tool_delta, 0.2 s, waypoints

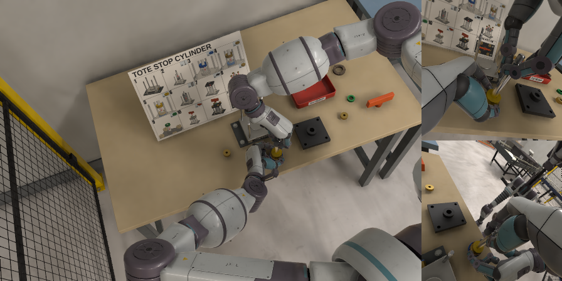R 75 1212 603, -1 100 -2, 81 -1 -58, 0, tips 22 49 153, 36 70 156, 8 63 152. L 69 1315 600, 64 64 42, 55 0 -84, 22, tips 21 -28 153, 23 -85 155, 9 -56 79. Base. Camera 1350, -11 89 45, 99 12 0

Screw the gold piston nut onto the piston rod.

R500500500500503448500t502520492i496486495m500495498 L500499499500500500485t505476494i503521494m500500501 B500500500
